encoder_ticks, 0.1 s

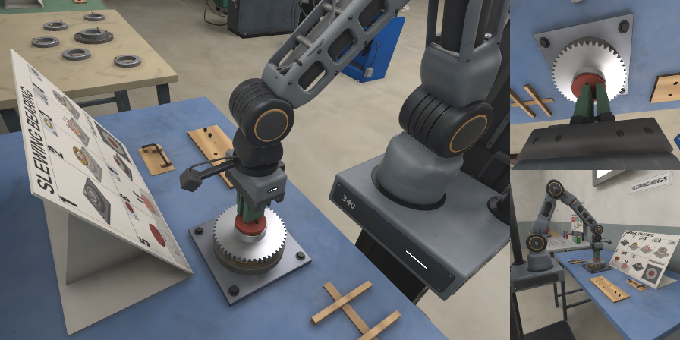R joints 12 17 121 0 42 -11, 429 -76 94, 0 0 -100, -1 -100 0, 9. Torso joints 505. Base. Camera 652 214 482, -47 -61 -63, -83 55 8
2181,2240,3426,2048,2529,1924,9,505,0,0,2048

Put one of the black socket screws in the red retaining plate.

2182,2241,3424,2049,2530,2003,6,505,0,0,2048
